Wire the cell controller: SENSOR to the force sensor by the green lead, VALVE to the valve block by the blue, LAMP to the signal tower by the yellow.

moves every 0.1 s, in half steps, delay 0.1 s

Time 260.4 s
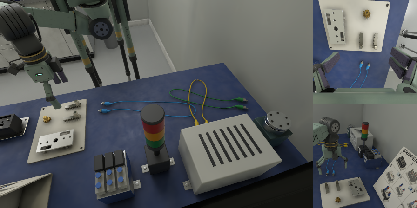C551 R410601348498600498471501596120e350557413

hold
B501502499
B503507496
B507515492
B510523487
B514530484
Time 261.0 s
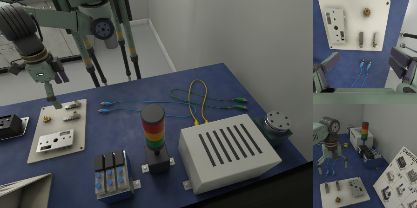C551 R412601348498600498472502596120e352557414

B516535480
B518538479
B519540477
B520541477
B519541477
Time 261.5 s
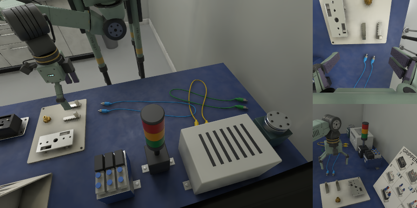C551 R421601347497600498480502598120e365557417

B518538479
B516534481
B513529484
B510523487
B507516491
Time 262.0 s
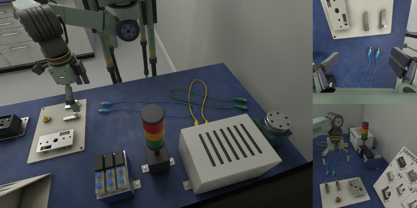C551 R430602345497600498486501599120e380557419

B504509495
hold
hold
R502500501500498500460
R515500502500494500460
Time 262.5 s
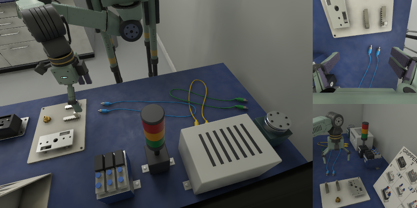C551 R431601345497600498488501599120e383557419

R534502501499486502460
R563502503499472502460
R588502507500458504460
R606502508500446504460
R612502509498440503460
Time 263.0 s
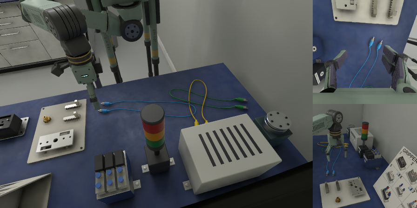C551 R445602345495600497465501594086e386556413

R613502507498436503460
R611502508497436505460e543504428
R613504507495436504464
R615504508496436502500
R613502507497436501500
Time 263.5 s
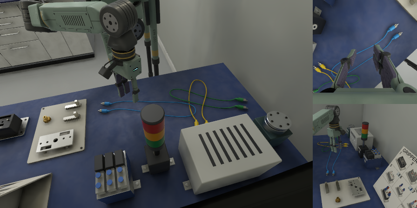C551 R474603347494599491421501561041e397556395

R612504509496436500500
R613504507495436501500
R611504508495436501500
R612504509494438499500
R615506508494436499500e577518445
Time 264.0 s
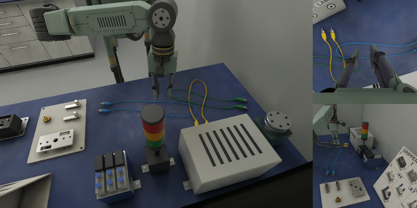C551 R503603349499599486400500508027e415555378

R611508508494436499500
R612510506495436497500
R611510508495438497500
R612510509495436497500
R613514507496436495500
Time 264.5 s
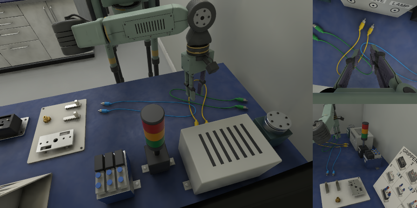C551 R532606351509598483412500453027e436559366

R612518506497436494500
R609522507495436493500
R602526507494438494500
R584530506496444495500
R563534503499452495500
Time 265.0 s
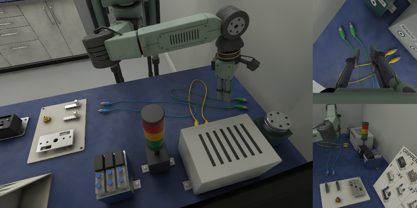C551 R560611353520597488451500413027e457566359

R537530500499466495500
R516524500499478497500
R504514500499488497500
hold
hold
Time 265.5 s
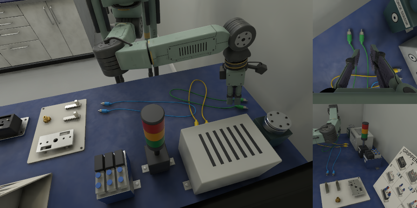C551 R567617353525597493472500404027e463572358

hold
R518510501500502500500
R537522503500504500500
R544534504
R537536500500504500500
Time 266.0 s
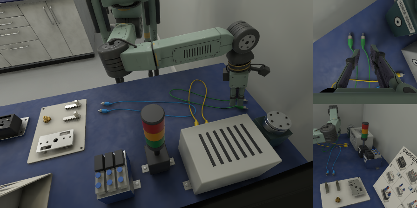C551 R572620354525597493471500404027e466573358

R524536498
R515532497
R505526499
R503516499
R500508500
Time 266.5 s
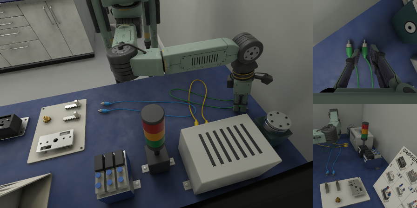C551 R576628353525597492470500405027e471577357

hold
hold
R500504500500500500473
hold
hold
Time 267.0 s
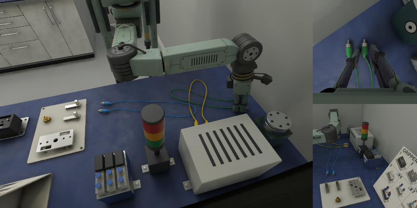C551 R576628353525597492469500405025e471577357

hold
hold
hold
R499502502
hold
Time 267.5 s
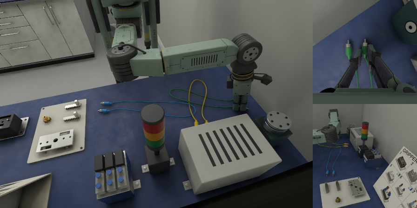C551 R576628353525597492470500405014e471577357

hold
hold
R500488500502506501500
R500474500502512501500
R498454499500516500500e502480504
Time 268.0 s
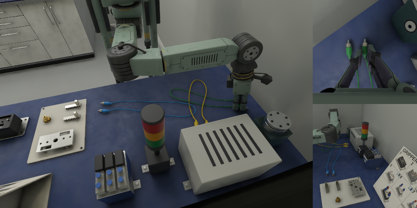C551 R576627353524597492467500406013e471577357

R490442497500522500500
R472430489500536500500
R451428481500550500500
R427446474500560500500
R414470465501564503500
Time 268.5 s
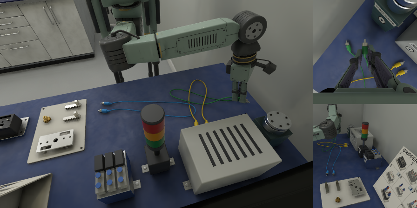C551 R569611351521597485440500420013e468568359

R414506458501562503500
R424528452502562501500
R445544455502558501500
R471544463502550501500
R489536475499536502500
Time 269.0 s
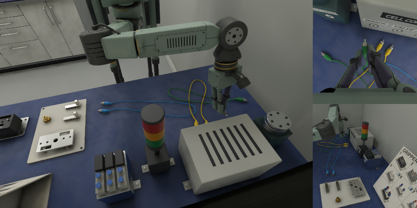C551 R551615340510597478408501462013e455564360

R499524486499522502500
R500510493500512500500
R499504497500504500500
hold
hold
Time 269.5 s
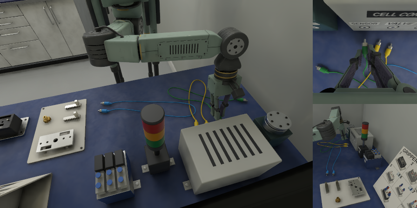C551 R550620337506597476403500476013e456565360

R504498489498500499500
R508496477
R510496471
R508498474
R506500478
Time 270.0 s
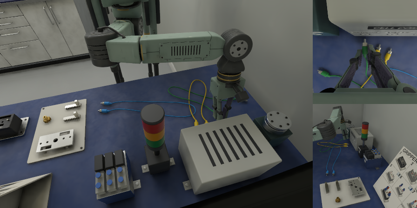C551 R551619333506597476403500476013e458565360

R504500481
R504500484
R504500484
R505500482
R505500482
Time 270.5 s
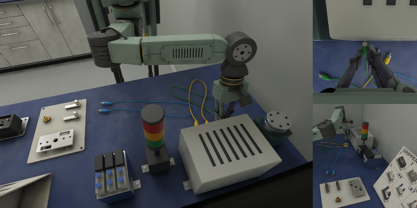C551 R552619330506597477403500476013e460566359

hold
R504500489497500498500
hold
hold
R501502498
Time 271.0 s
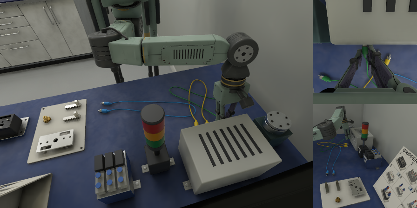C551 R552619329506597477403500476013e460566359

R501502503
R500500504
hold
hold
R501500503500500500513
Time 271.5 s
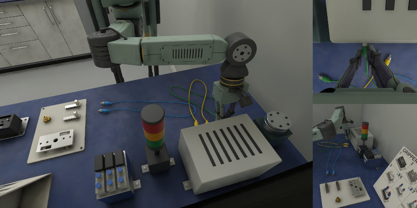C551 R552619329507597475403500476013e459566359

hold
hold
hold
hold
hold
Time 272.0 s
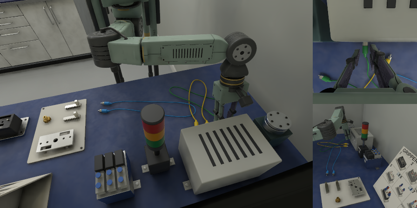C551 R552619329507597475403500476027e460566359

hold
R497486505500494500500
R499470511500488500500e493496500
R500454521500484500500
R504450532500478500500
R517450556500462500500
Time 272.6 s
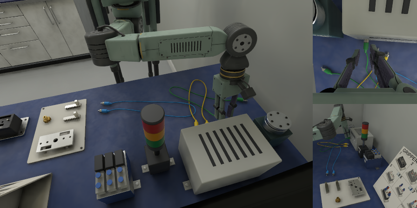C551 R552612332509597476405500467027e458565360

R532458578500448500500
R546476593502438501500
R550498593502438501500
R552520590500436500500
R551532584500436500500
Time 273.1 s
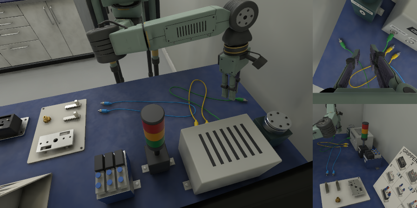C551 R562606353519597482431500427027e461562360

R542538568500442500500
R531538550503450499500
R518534529501464498500
R508524514500476500500
R502512504
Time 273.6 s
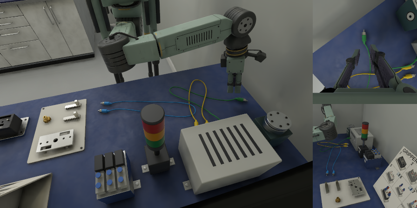C551 R571615366525597492468500405027e467570358

hold
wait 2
R500500500
R503502499
R517514494
R532526488501502498500
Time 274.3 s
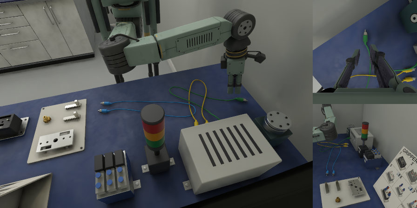C551 R571616366525597492471500404027e467571358

R539536488
R534538489
R525538493500500500500
R514532496
R505524499
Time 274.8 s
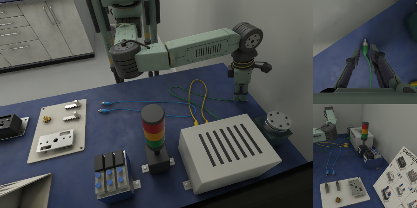C551 R579625364525597493470501405027e474575358

R501516498
R500510500
hold
hold
R500504500500500500473
hold
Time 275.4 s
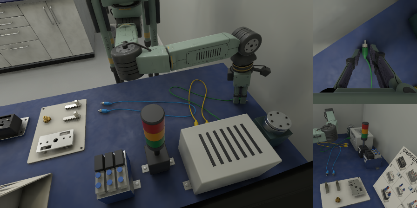C551 R579628363525597493470501405027e475577358

hold
hold
hold
hold
hold
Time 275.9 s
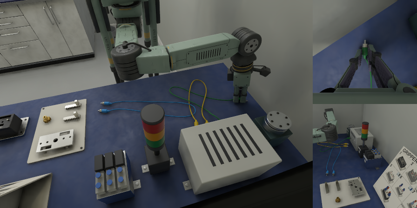C551 R579628363525597492470500405014e475577358

hold
hold
hold
hold
R500488500500506500500
R500474500500512500500
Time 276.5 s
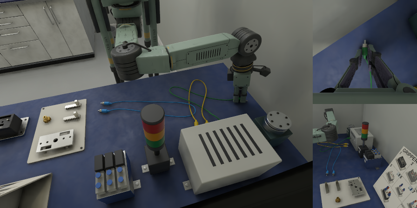C551 R579628363525596493470500405014e475577358

R500462500500518500500
R499456497500522500500
R499448490502536501500e509470508
R498444480502550501500e515464511
R498452464500560500500e516464512
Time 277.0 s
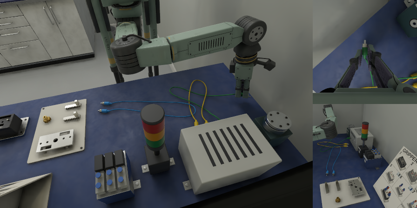C551 R579619363523597488453501412014e476571359

R498470451499562502500
R501498441499564502500
R503520442500564500500
R505532455498556499500
R504530468498548499500
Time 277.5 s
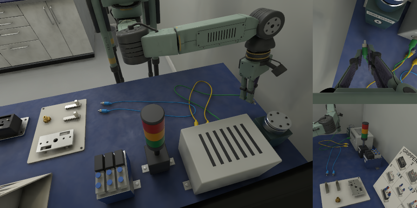C551 R579614351513597479414501449014e481565361

R504522481500536500500
R502514488500524500500
hold
R499502497
hold
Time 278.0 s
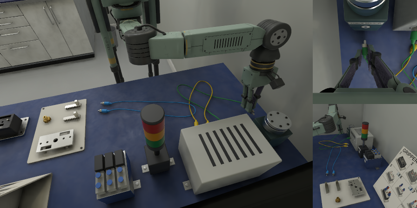C551 R580619345507597476403501475014e486566362

hold
R502498488499502502500
R506498473497502501500
R508498466
R508498470
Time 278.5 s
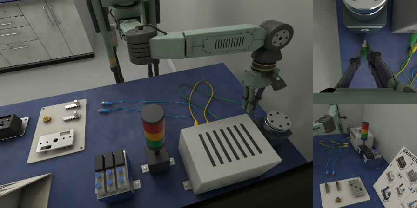C551 R580619343506597475403500476014e486566362

R507498476
R505500482
R504500484
R504500484
R504500481
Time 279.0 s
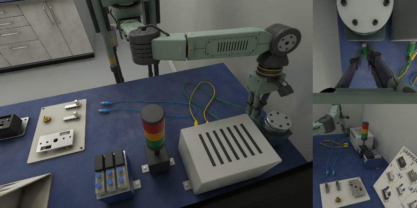C551 R582619337506597475403500476014e488567363

R504500481
hold
R502502488
hold
hold
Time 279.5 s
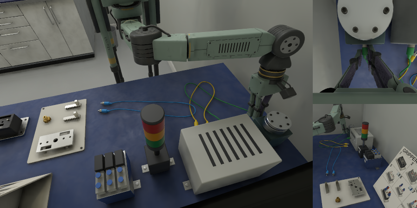C551 R582619336506597476403500476014e489567363

R499500497
R498500503
R497500505
hold
hold
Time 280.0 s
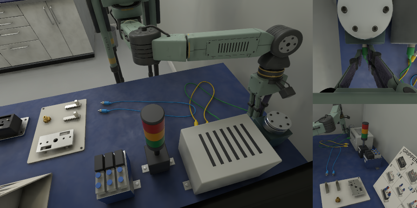C551 R582619336507596474403500476014e488567363

hold
R498500503502502501513
hold
hold
hold
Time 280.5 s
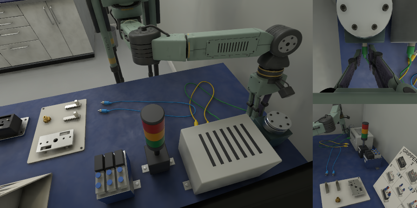C551 R582619336507596474403500476022e488567363

hold
hold
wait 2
R499486506500506500500
R494470510500512500500
R482456515500514500500
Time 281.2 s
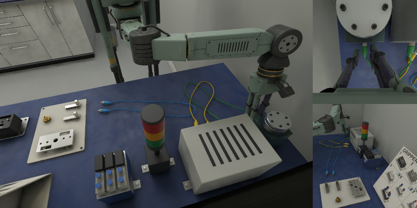C551 R582618336506597475403500478027e489567363

R461454517500516500500
R430458518500526500500
R402464518500536500500
R387474516502542501500
R382482513502546501500e410480497
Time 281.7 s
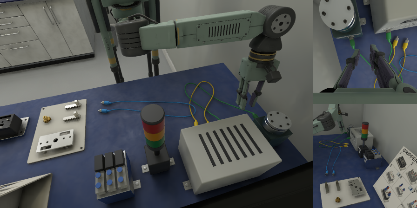C551 R569608341501596473400501497027e478559363

R380490512502546501500
R383494511502546501500
R381496510501546503500
R379498509501546503500
R379502509503546502500
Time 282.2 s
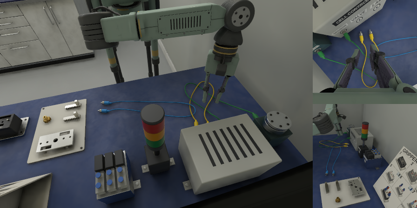C551 R539604344491596475407501537027e454554364

R378504508503548502500
R383504507502546501500e411498527
R382506509502546501500e409500534
R380508508502546501500e408502540
R378510508502548501500e409502547
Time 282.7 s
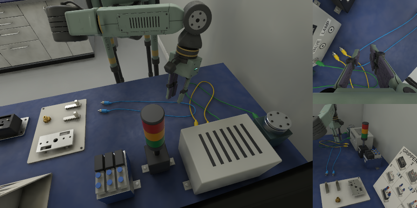C551 R509605347483597481429501570027e430552371

R381510506502548501500
R380512508502548501500
R381514506502546501500
R383518507502546501500
R388520507501546503500e430514562
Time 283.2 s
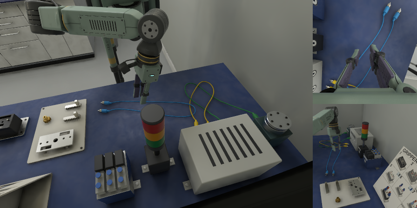C551 R478608349477597490463500593027e408553385

R392522507499544502500
R407524505500540500500
R426526504502536501500
R455522502501526503500
R474518501499516502500
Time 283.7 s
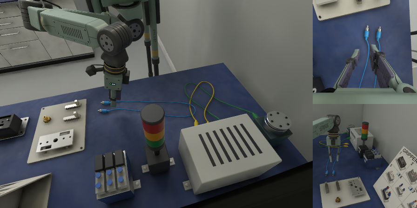C551 R453614351475597500499500600027e393556400

R491510500500508500500
hold
hold
hold
R485512503
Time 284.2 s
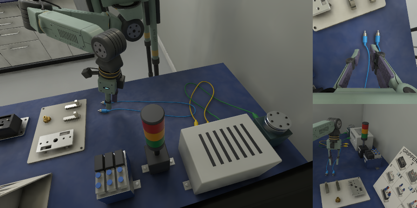C551 R450616351474597502507500600027e392557402

R468524503
R462536501499500502500
R469538501
R478538501
R487532502
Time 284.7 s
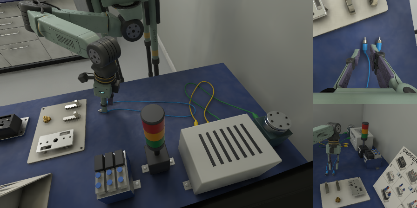C551 R444623351474596502507500600027e388560405

R495524501
R498518499
hold
hold
R500502500500500500473
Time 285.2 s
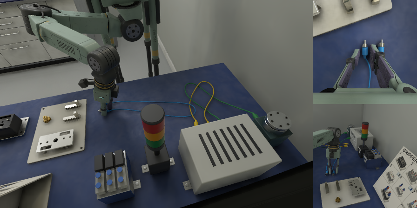C551 R442628351474596502507500600027e387562406

hold
hold
hold
hold
hold
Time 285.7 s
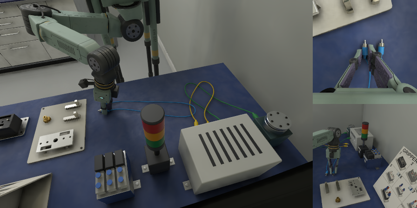C551 R442628351474596502507500600014e387563406

hold
hold
hold
hold
R500488500500494500500
